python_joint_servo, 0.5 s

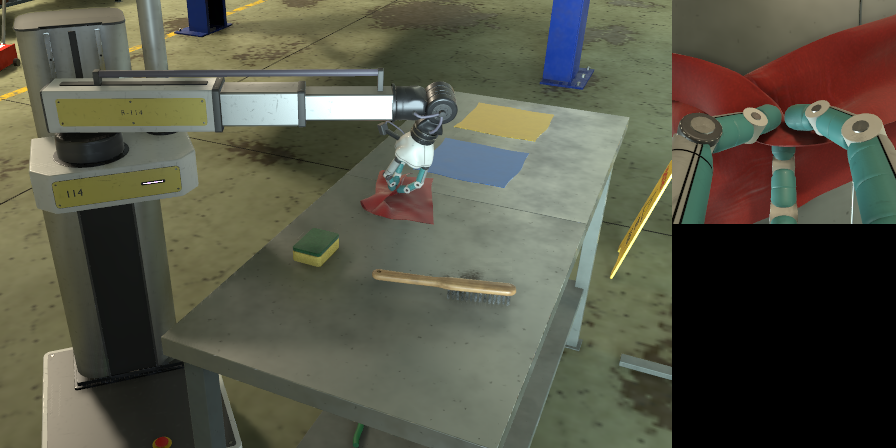R joints -72 156 168 15 -109 -30, 204 670 35, -33 -23 -91, -28 95 -14, 5, tips 0 -11 145, 9 4 144, -9 5 144. Torso joints 630. Camera 1637 34 792, -83 28 -48, 32 95 0
arm.servo_j([-1.258, 0.156, 0.168, 0.260, -1.901, -0.523])
arm.gripper.move(0.005)
arm.move_thumb(0.000, -0.011, 0.145)
arm.move_index(0.009, 0.004, 0.144)
arm.move_middle(-0.009, 0.005, 0.144)
torso.move(0.630)

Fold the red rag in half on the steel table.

arm.servo_j([-1.284, 0.153, 0.165, 0.180, -1.925, -0.611])
arm.gripper.move(0.000)
arm.move_thumb(0.000, -0.010, 0.144)
arm.move_index(0.008, 0.004, 0.144)
arm.move_middle(-0.006, 0.003, 0.143)
